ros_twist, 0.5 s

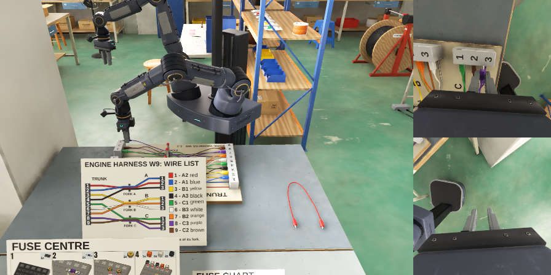R 304 -505 331, 0 0 -100, 26 -97 0, 23. L 479 -118 78, 0 0 -100, -72 -70 0, 11. Base. Camera 1146 1047 878, -62 -59 -52, -69 72 0

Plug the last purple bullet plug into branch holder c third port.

right_twist: {linear: {x: 0.001, y: 0.000, z: 0.000}, angular: {x: 0.00, y: 0.00, z: 0.00}}
right_gripper: {position: 0.023}
left_twist: {linear: {x: -0.031, y: 0.006, z: -0.051}, angular: {x: 0.00, y: 0.00, z: 0.02}}
left_gripper: {position: 0.000}
cmd_vel: {linear: {x: 0.000, y: 0.000}, angular: {z: 0.000}}
